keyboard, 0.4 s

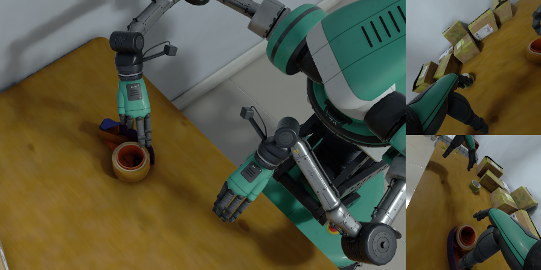R -56 1302 839, 0 100 1, 21 0 -98, 96, tips 15 -13 123, 23 106 124, 6 106 125, -10 40 66, -21 39 60. L 177 1290 640, 0 100 0, 75 0 67, 96, tips 15 12 123, 21 -106 124, 4 -106 125, -13 -107 122, -28 -104 102. Camera 1459, 6 85 53, 100 -8 0

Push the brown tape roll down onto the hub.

esc
